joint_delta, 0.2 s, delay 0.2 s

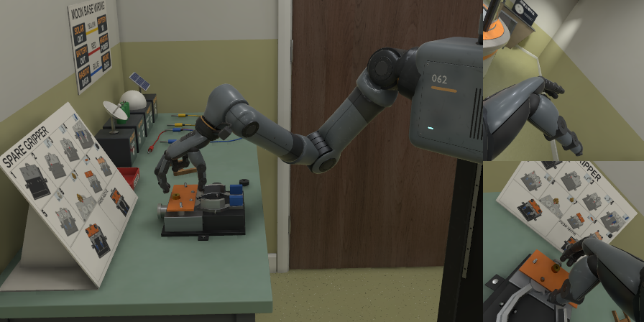R joints 11 33 6 111 7 -94 41, 548 -454 909, 2 -3 -100, 77 -64 3, 64, tips 16 4 124, 27 84 125, 6 85 125, -13 42 57. L joints -31 44 44 144 -116 43 -90, 447 285 1120, 71 -68 -21, -69 -73 3, 96, tips 17 13 122, 29 -106 123, 6 -107 125, -18 -107 121. Torso joints 605. Camera 1203 530 1396, -61 -72 -34, -76 65 -2

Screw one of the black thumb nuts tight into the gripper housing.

R240474593714508730381508t500499500i501507500m500507500r500498509 L501501499499499500500500
